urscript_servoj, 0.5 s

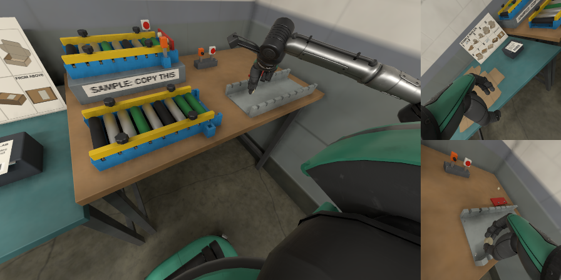R joints 72 90 -58 118 53 -85 78, 476 -459 954, 3 -4 -100, 64 -76 5, 12, tips 15 33 124, 24 58 125, 6 61 125, -10 43 56, -22 42 51. L joints 141 122 -84 108 97 -100 -23, 270 563 1062, 1 -1 -100, -98 19 -1, 46, tips 15 -16 124, 24 -78 126, 7 -77 125, -10 -40 66, -22 -39 59. Torso joints 202. Base. Head -32 42. Camera 141 -40 1245, 51 -40 -77, -52 -85 9
servoj([1.2570, 1.5640, -1.0088, 2.0535, 0.9226, -1.4874, 1.3653]) # right
rq_move(222) # right
set_thumb([0.015, 0.033, 0.124]) # right
set_index([0.024, 0.058, 0.125]) # right
set_middle([0.006, 0.061, 0.125]) # right
set_ring([-0.010, 0.043, 0.056]) # right
set_little([-0.022, 0.042, 0.051]) # right
servoj([2.4551, 2.1376, -1.4738, 1.8798, 1.7015, -1.7522, -0.3933]) # left
rq_move(133) # left
set_thumb([0.015, -0.016, 0.124]) # left
set_index([0.024, -0.078, 0.126]) # left
set_middle([0.007, -0.077, 0.125]) # left
set_ring([-0.010, -0.040, 0.066]) # left
set_little([-0.022, -0.039, 0.059]) # left
set_torso([0.202])
set_base([0.000, 0.000, 0.0000])
set_head([-0.5586, 0.7322])

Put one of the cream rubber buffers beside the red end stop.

servoj([1.2567, 1.5652, -1.0092, 2.0521, 0.9240, -1.4851, 1.3641]) # right
rq_move(255) # right
set_thumb([0.017, 0.046, 0.120]) # right
set_index([0.022, 0.052, 0.123]) # right
set_middle([0.006, 0.054, 0.123]) # right
set_ring([-0.010, 0.043, 0.055]) # right
set_little([-0.021, 0.042, 0.051]) # right
servoj([2.4553, 2.1374, -1.4728, 1.8823, 1.7016, -1.7530, -0.3913]) # left
set_thumb([0.015, -0.017, 0.124]) # left
set_little([-0.021, -0.039, 0.059]) # left
set_base([0.060, -0.084, -0.0001])
